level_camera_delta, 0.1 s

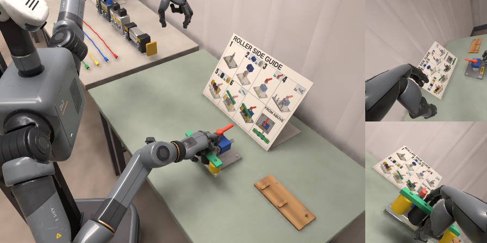R 72 789 674, 43 86 27, 72 -50 47, 70, tips 17 3 124, 27 90 125, 6 90 124, -13 40 65. L -29 500 1019, 0 100 -1, -100 0 -3, 58, tips 16 -9 123, 27 -84 125, 6 -84 124, -13 -40 66. Base. Camera 892, 0 70 72, 100 0 0

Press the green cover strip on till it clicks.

R500505500500500501500t500500500i500500500m500500500r500500501 L501500500500500500499t500500500i500500500m500501500r500500500 B500500500
